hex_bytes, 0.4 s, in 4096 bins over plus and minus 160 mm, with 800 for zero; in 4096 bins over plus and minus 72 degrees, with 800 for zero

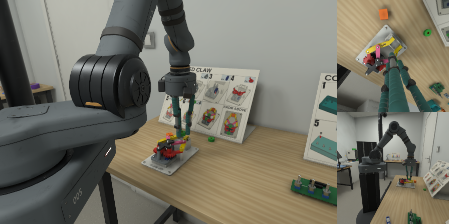R 36 307 655, 1 100 1, 61 -1 79, 24. Base. Camera 399, -1 34 94, 100 4 0

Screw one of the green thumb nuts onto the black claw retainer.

8D66287A88017FF413E96800800800
